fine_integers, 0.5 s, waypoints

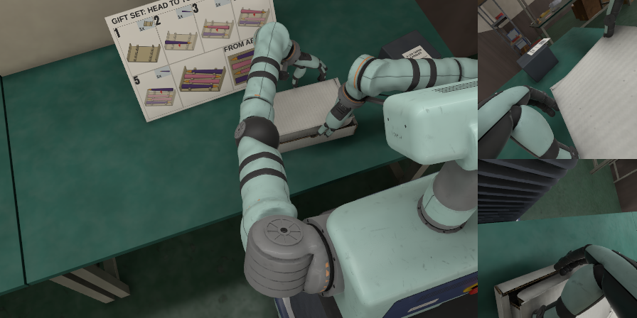R 399 -52 81, 33 -23 -91, -34 87 -35, 61, tips 12 2 105, 18 76 106, 3 76 106. L 553 -43 50, -17 1 -99, 0 100 1, 60, tips 12 -3 104, 18 -76 105, 4 -76 105. Base. Camera -75 312 1065, 42 -9 -90, -32 -95 -5
39941,-5205,8103,-5769,27619,-4362,6139,1171,185,10466,1761,7560,10571,338,7608,10550,55291,-4270,4971,22,-29704,-129,6019,1208,-303,10427,1754,-7573,10523,364,-7591,10543,0,0,0

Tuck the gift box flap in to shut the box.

39280,-5289,7104,-6670,28315,639,5923,1348,350,10448,1756,7578,10569,158,7375,10559,55185,-4296,4915,46,-29690,-143,6079,1739,-204,10430,1884,-7567,10526,290,-7514,10544,3,3,2
